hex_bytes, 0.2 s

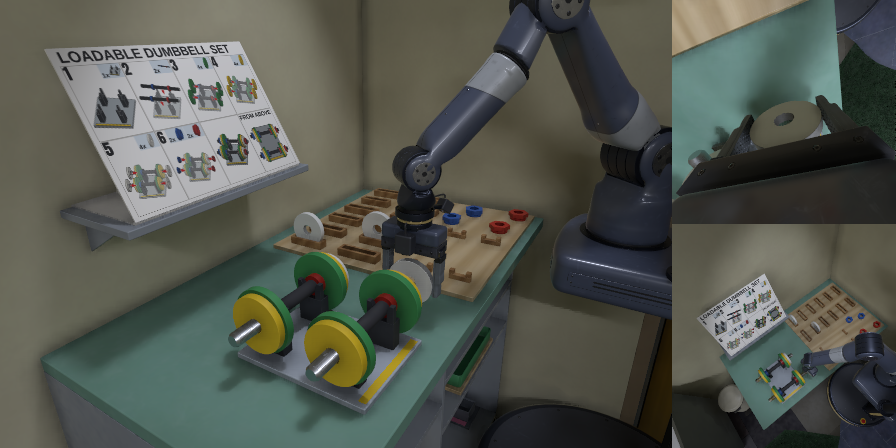R 129 439 789, -1 100 -1, 82 0 -57, 89. Base. Camera 517, -1 37 93, 100 3 0

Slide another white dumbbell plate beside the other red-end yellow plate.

7CA7FB8058087B0800489800800800
